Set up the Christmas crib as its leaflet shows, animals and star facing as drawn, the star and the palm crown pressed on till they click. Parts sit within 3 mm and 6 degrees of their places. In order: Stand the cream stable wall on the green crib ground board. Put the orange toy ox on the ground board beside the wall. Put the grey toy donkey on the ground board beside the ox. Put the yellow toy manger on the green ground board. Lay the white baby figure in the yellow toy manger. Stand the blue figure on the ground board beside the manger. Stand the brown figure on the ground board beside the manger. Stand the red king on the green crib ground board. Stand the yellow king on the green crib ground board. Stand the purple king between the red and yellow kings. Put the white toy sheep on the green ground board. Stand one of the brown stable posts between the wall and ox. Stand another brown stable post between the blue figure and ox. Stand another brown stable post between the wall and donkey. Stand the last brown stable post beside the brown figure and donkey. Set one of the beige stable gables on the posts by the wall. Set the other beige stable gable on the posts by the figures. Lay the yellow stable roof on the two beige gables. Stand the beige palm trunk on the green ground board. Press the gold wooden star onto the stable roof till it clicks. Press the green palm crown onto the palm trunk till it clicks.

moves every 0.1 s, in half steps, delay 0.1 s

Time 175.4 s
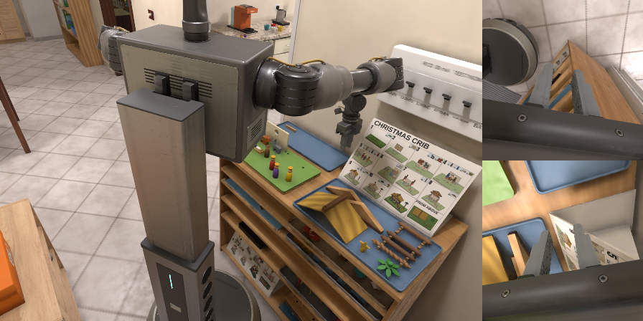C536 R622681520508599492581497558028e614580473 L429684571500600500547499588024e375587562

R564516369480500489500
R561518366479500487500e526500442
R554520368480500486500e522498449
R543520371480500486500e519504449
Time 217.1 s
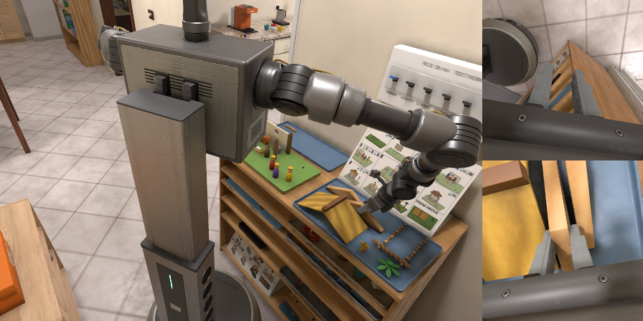C536 R622704453473589536580500561019e625589396 L429684571500600500547499588024e375587562

R500464500
R499428501
R496400504
R487384519
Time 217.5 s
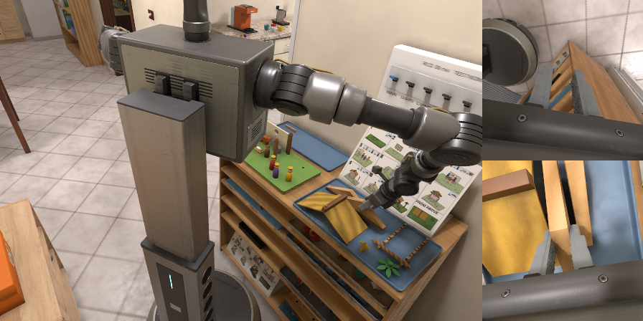C536 R622697453473589536580500560019e624584392 L429684571500600500547500588024e375587562

R479388538
R465406570
R454432595
R442458614
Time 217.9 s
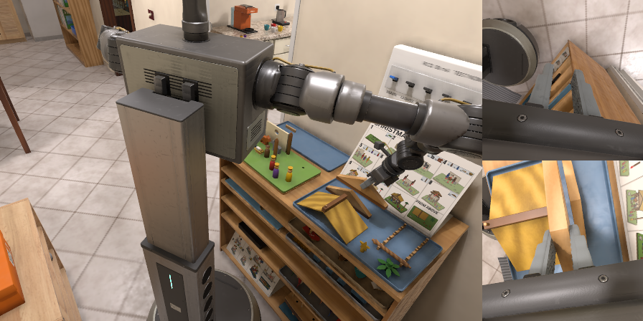C536 R618675460473589536580500560019e623576386 L429684570500600501547499588024e375587562

R435474618
R430480619500500503500e526530599
R432482618e522530609
R433484617
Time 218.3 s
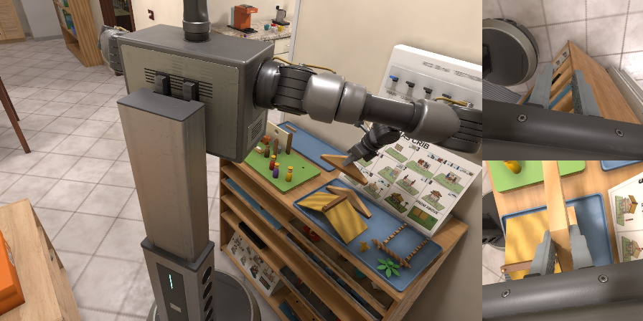C536 R605668483472589535580501560019e627582401 L429684571500600500547499588024e375587562

R432486615
R436484614
R442484611
R440480609
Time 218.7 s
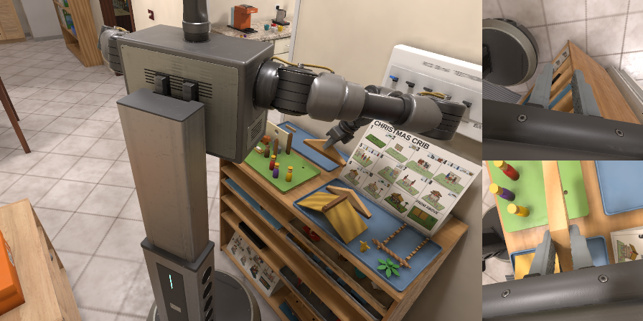C536 R591665506472589535580501560019e628588425 L429684571500600500547499588024e375587562

R437478609e480504623
R433478611e473500622
R435482607e466500618
R432486607501500501500e457502615
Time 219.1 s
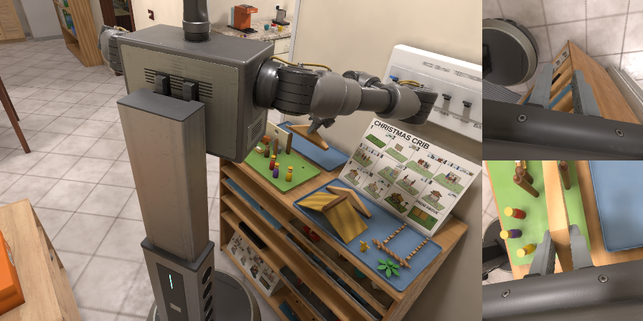C536 R578661528472589535580501560019e624590449 L429684571500600500547499588024e375587562

R432486607
R433482611
R436480611
R440490607
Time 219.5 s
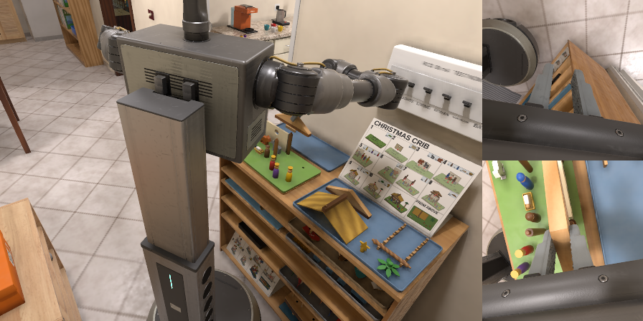C536 R563659550471589535580502561019e613590472 L429684571500600500547499588024e375587562

R447510591
R468536558
R493552521
R506550500
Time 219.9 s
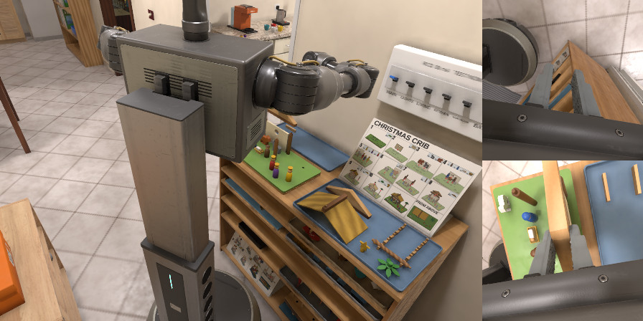C536 R552660568471589535579501561019e599591489 L428684571500600500547499588024e375587562

R506536497
R503518497
R500506500
hold
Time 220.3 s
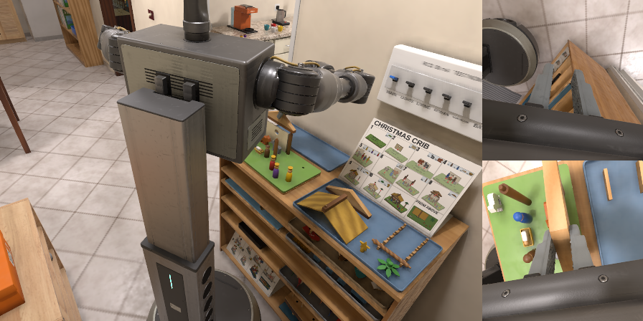C536 R553668568471589536580501561019e598595489 L429684570500600500547499588024e375587562

hold
hold
R500504497
R499508499
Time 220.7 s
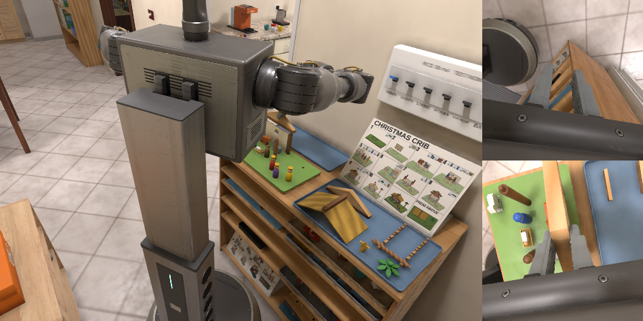C536 R553668568472589536580501561019e598595489 L429684571500600500547499588024e375587562

R497512500
R497510500
R499512499
R500510497
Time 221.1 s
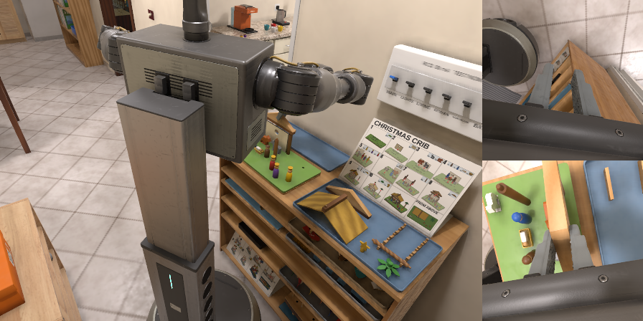C536 R552670568471589536580501560019e598597489 L429684571500600500547499588024e375587562

R501510499
R500506500
hold
hold
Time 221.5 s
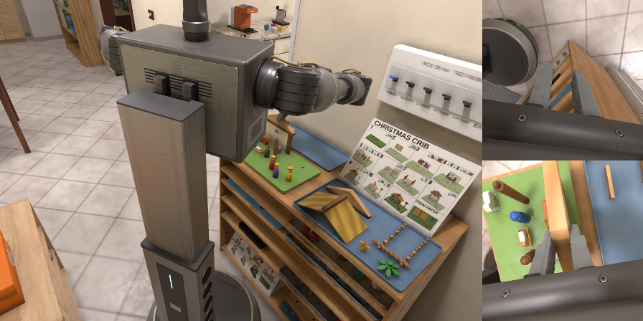C536 R552672568472589536580501560019e597597489 L429684570500600500547499588024e375587562

hold
hold
R500504500501502501515
R500504500501502501508
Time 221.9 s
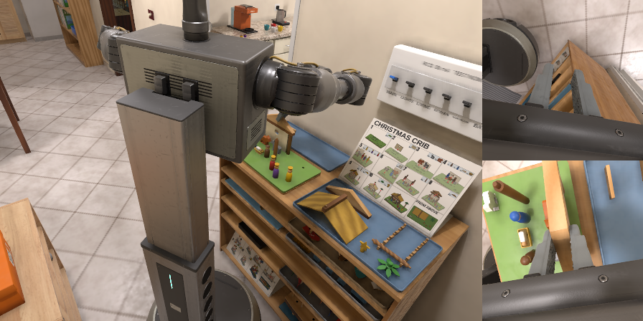C536 R552672568472589535580501560019e597597489 L429684570500600500547499588024e375587562

hold
hold
hold
hold
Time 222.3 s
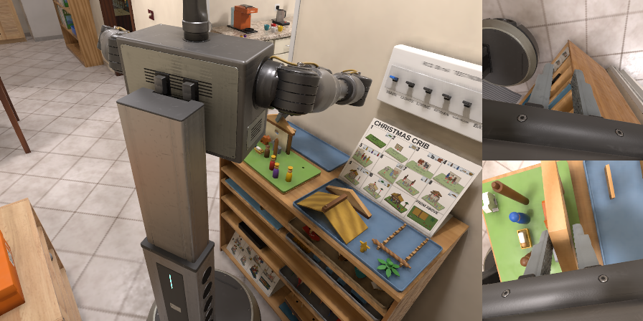C536 R552673568472589536580501560027e597598489 L429684571500600500547499588024e375587562

hold
hold
R499482499500500500509e504482504
R499460499
R503424497
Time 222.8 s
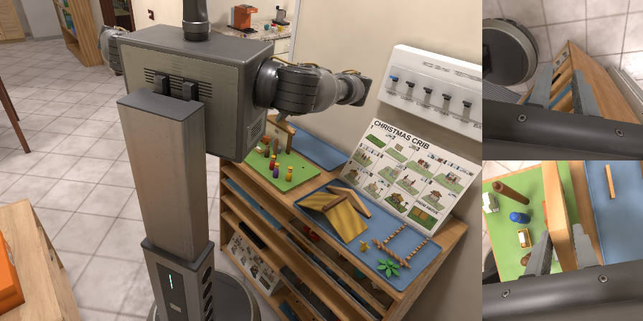C536 R552672568472589536580501560027e597597489 L429684571500600500547499588024e375587562

R508404486499498499500
R526406459497498497500
R545436426493500496500
R561484400491500494500
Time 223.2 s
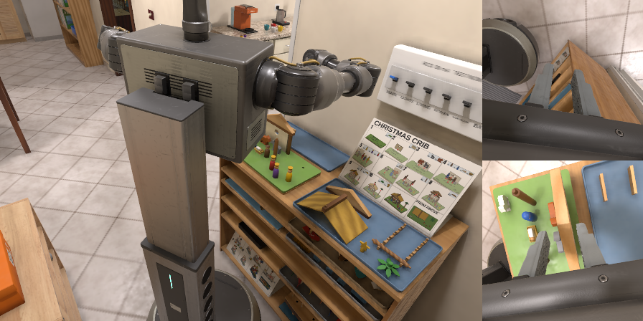C536 R554655565473589536580500560036e602587487 L429684571501600500547499588024e375587562

R570522392491500494500e560500416
R574548390491500494500
R573550395491500494500
R568554390490500496500
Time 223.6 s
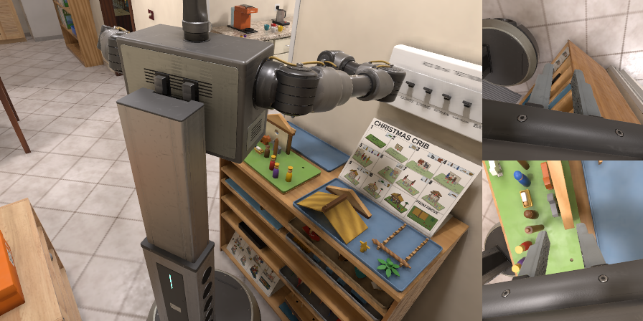C536 R568656545477592531580500560036e615586471 L429684570500600500547499588024e375587562

R567554386491500494500
R567556383491500494500
R570556383491500494500
R571554388491500494500e523500402
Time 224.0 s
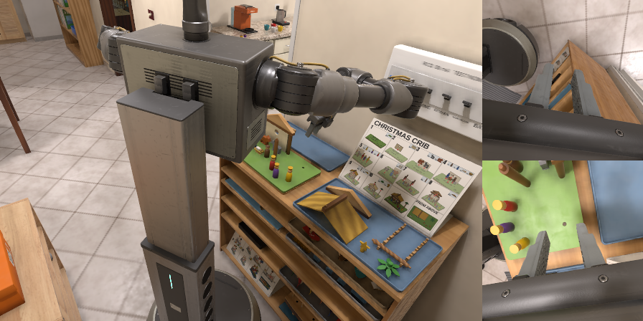C536 R582667523480595526580500560036e623590452 L429684571501600500547499588024e375587562

R574552390491500494500
R575552392491500494500
R575556389491500494500
R571556388491500494500
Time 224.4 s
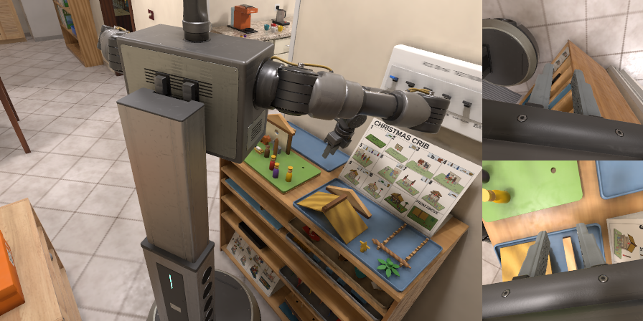C536 R598678501484597521580500560036e627590432 L429684571500600500547499588024e375587562

R563550391493500496500
R554542405494500494500
R546534425494500494500
R532524450
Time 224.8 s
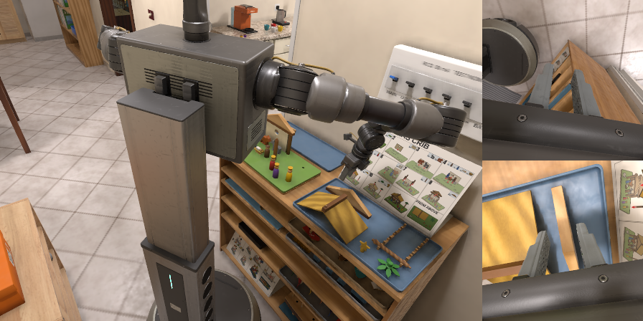C536 R612688480488598516580500560036e628590416 L429684570500600500547499588024e375587562

R520514469
R510506487499500499500
hold
R500500500
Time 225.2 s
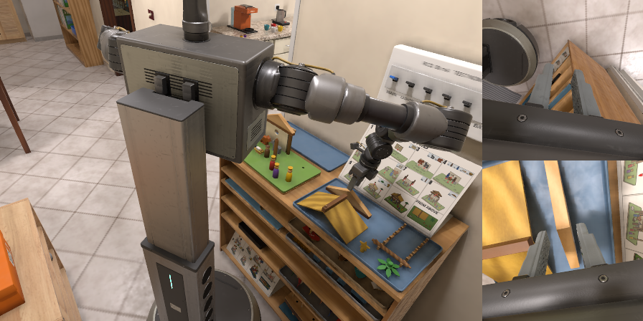C536 R617692472489598514580500560036e628590411 L429684571500600500547499588024e375587562

hold
hold
R499518501
R496536504
R496554504
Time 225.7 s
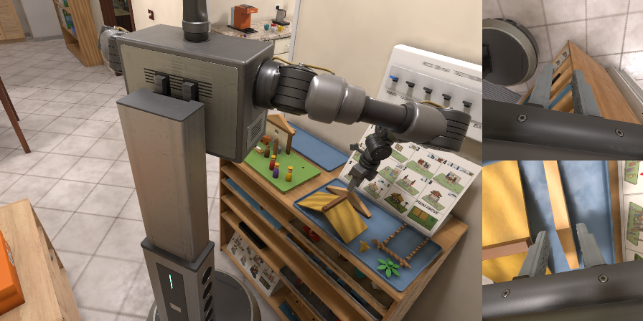C536 R616694472489598514580500560036e627590412 L429684570500600500547499588024e375587562

R497560503e497524525
R500550500e497518517
R501532499
R500516497
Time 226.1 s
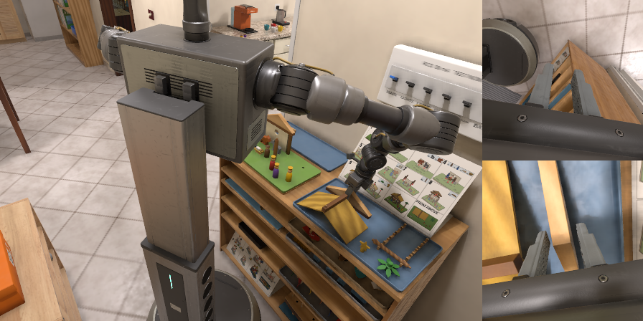C536 R616704473489598514580500560036e627595416 L429684571500600500547499588024e375587562

hold
R500500500
R500500500500500500464
hold
hold
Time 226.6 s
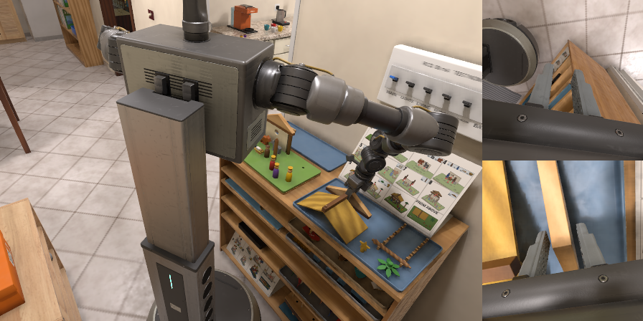C536 R616706473489598514580500560036e626597417 L429684571500600500547499588024e375587562

R500498500
hold
hold
hold
hold
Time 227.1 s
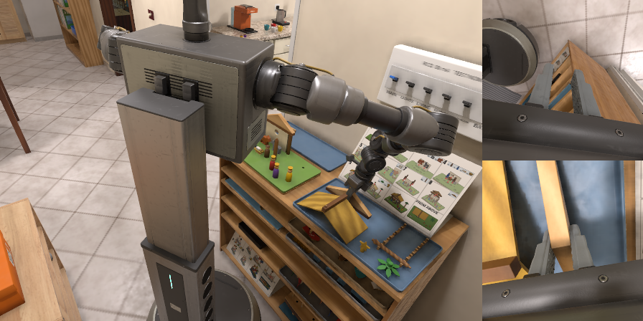C536 R616706473489598514580500560019e626597417 L429684571500600500547499588024e375587562

R501482501
R499460504
R486430520
R466414537
R443420561
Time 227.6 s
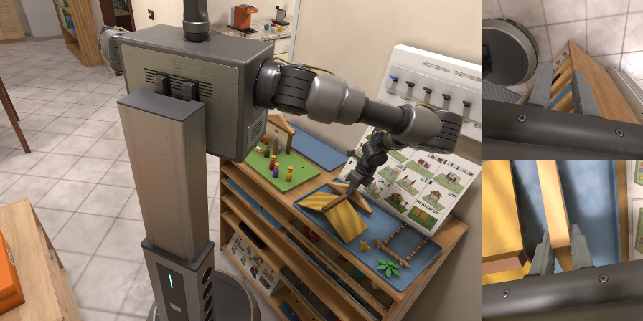C536 R615698474489598514580500560019e627593415 L429684571500600500547499588024e375587562

R422438580
R408448594
R405450600e495502610
R409450598e490496616
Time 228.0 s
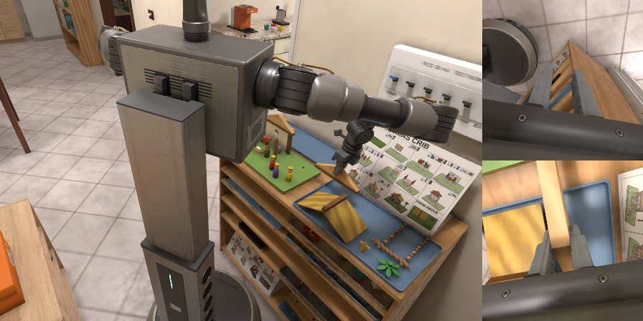C536 R601684488490598514580500560019e628592426 L429684570500600500547499588024e375587562

R413448594e483492618
R415450593501500501500e474490618
R415452596e467478622
R413452594e460464623
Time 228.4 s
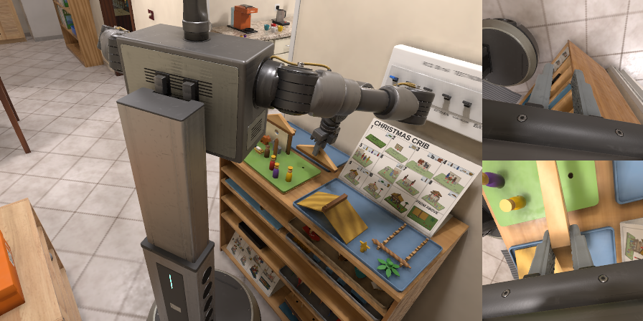C536 R582674507489598514580500560019e624591450 L429684571500600500547499588024e376587562

R412450590499498501500e452446623
R413452586e444448614
R415452590e436454608
R415454593e427450603
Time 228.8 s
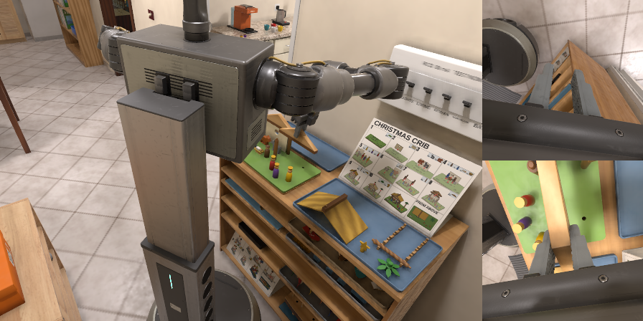C536 R566666523488598514580501560019e613582474 L429684571500600500547499588024e375587562

R413452594503500500500e422452594
R415454593e417460587
R413464588
R424502577
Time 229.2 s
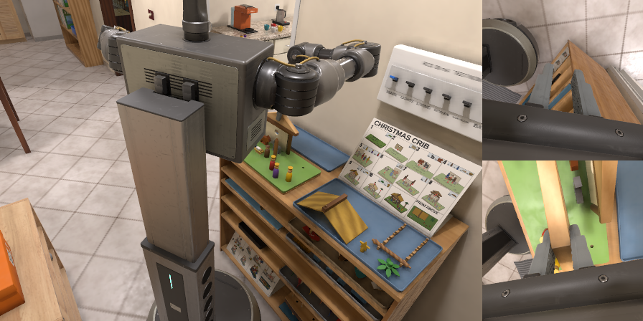C536 R549657541488598514580501561019e597573494 L429684571500600500547499588024e375587562

R441542560
R466568534
R490570513501500501500
R503558500
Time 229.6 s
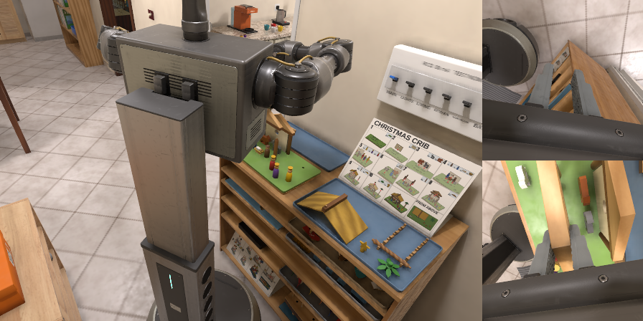C536 R533661556488598514580501561019e582577504 L428684571501600500547499588024e375587562

R506540497
R503520497
hold
hold
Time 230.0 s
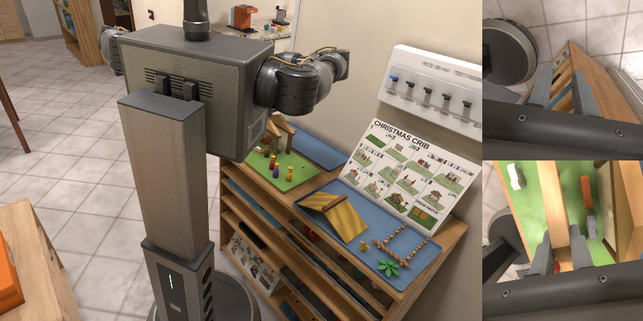C536 R534670556488598514579501561019e581583504 L429684571500600500547499588024e375587562

hold
hold
R500504497
R499510499499500499500
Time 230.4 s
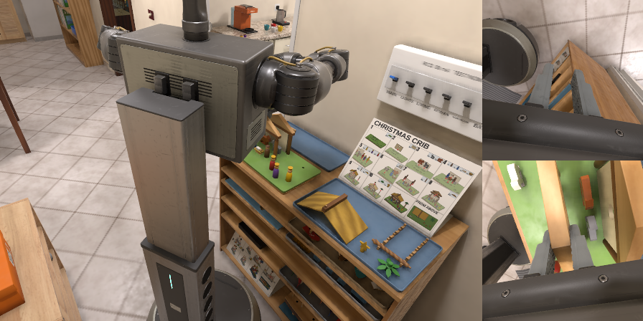C536 R533670556488598514579501561019e581583504 L429684571500600500547499588024e375587562

R497514500
R497512500
R499512499
R501514496
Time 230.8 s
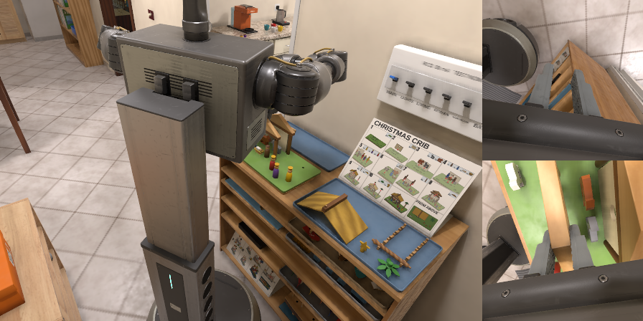C536 R533672557488598515580501561019e580585504 L429684571500600500547499588024e375587562

R501514496
R500512497
hold
hold
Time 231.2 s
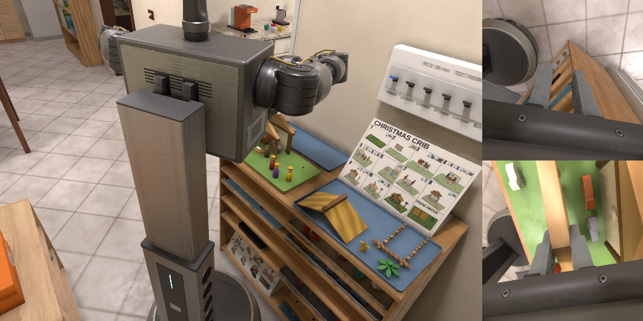C536 R533673556488598515580501561019e581586504 L429684570500600501547499588024e375587562

R501512499
hold
hold
R501504499
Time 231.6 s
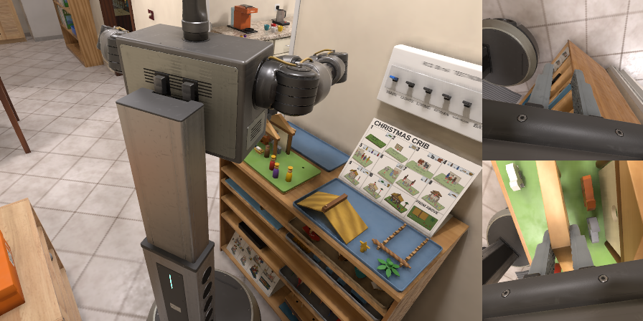C536 R533673556488598515580501561019e581586504 L429684570500600500547499588024e375587562

R501494499e494488506
R501486499496500499500e494482506
R501484499497500497500e496482504
R503488497
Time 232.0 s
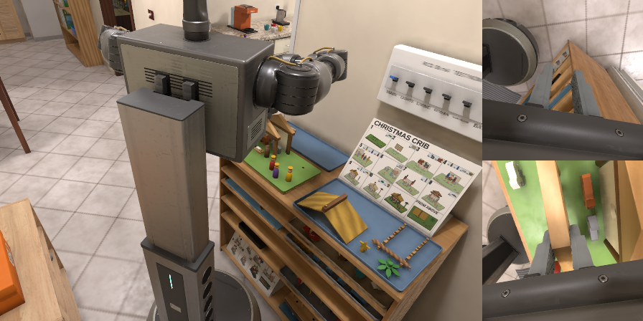C536 R533671556488598513580501561019e580584504 L429684571500600500547500588024e375587562

R501494496499500499500
hold
hold
hold
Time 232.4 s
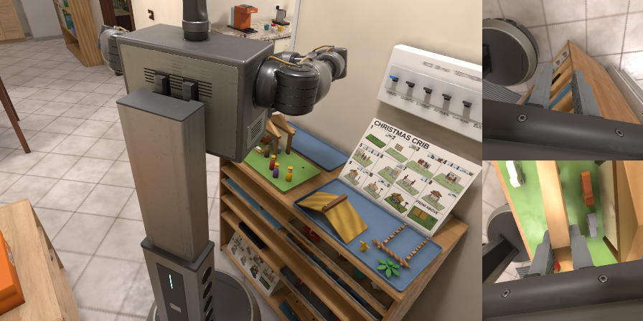C536 R533670556489599513580501561019e580582505 L429684570500600500547499588024e375587562

R500504500
R499508499
R500512497
R501510499
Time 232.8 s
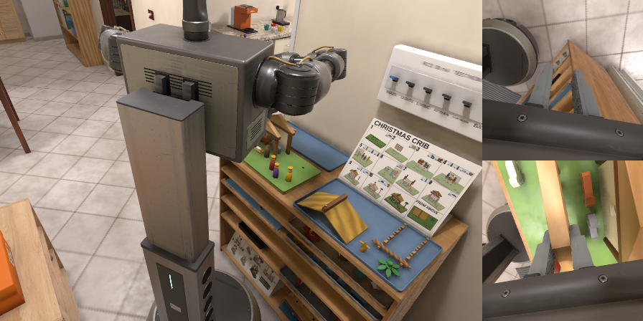C536 R533671556489599512580501561019e580583505 L429684571500600500547499588024e375587562

R503508500
R503508500
R501508499
R501506499
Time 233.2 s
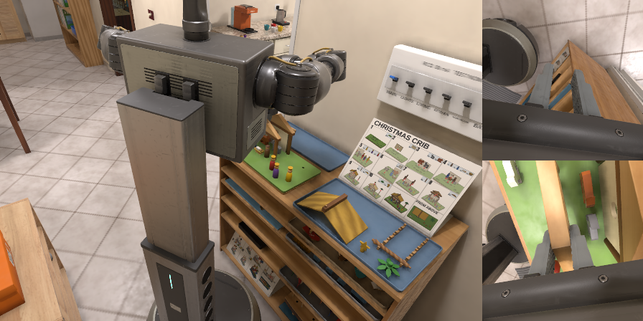C536 R534674556489599513580501561019e579584505 L429684571500600500547499588024e375587562

hold
hold
R499502499500500500515
R500502500500500500508
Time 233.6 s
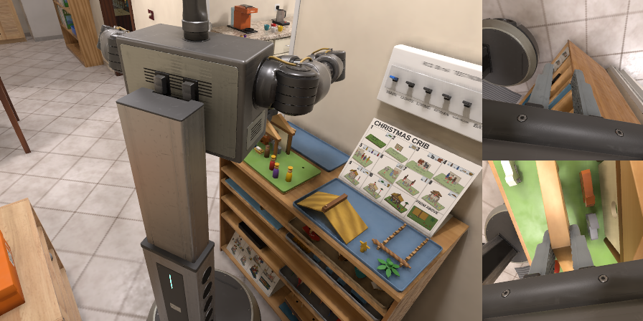C536 R534674555490599512580501561019e579585505 L429684571500600500547499588024e375587562

hold
R500500500501500501500
hold
hold
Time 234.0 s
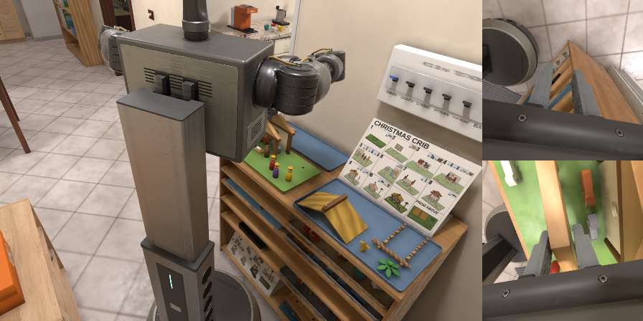C536 R534674556490599512580501561027e579585505 L429684571500600500547499588024e375587562

R500500500
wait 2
R501484499500500500508
R501462499
R503424500
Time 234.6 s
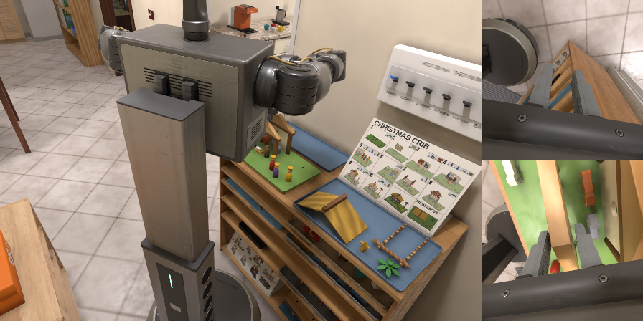C536 R534672555490599512580501561035e579585505 L429684571500600500547499588024e375587562

R503396494500498500500
R515386473501488499500e532406481
R533402446500478497500e546400467
R554450413499464493500
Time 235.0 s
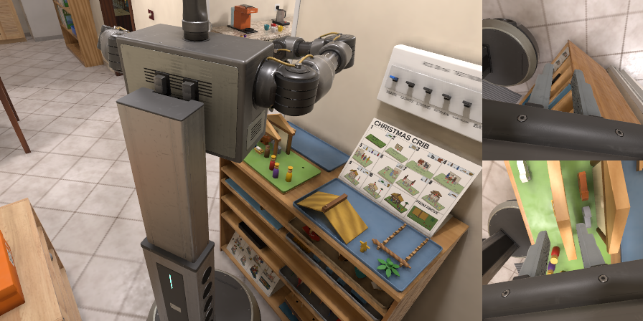C536 R536653552490599513576499565035e583572503 L429684571500600500547500588024e375587562

R567502395499456493500
R570538386499452493500
R564550389497452494500
R558552389497450494500
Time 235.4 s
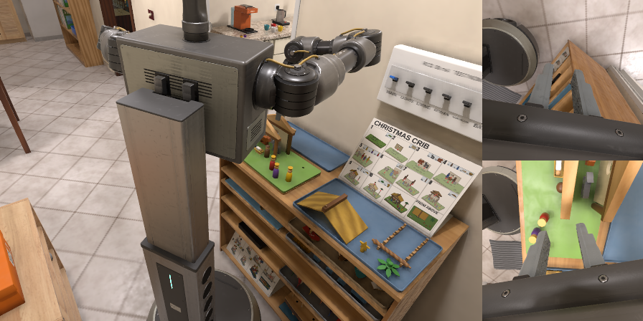C536 R549653532491599510554496584035e598565492 L429684570500600500547499588024e375587562

R560550388499450493500e560522427
R561544386499452493500e557520422
R563544388499454493500e557520416
R561546389497452494500
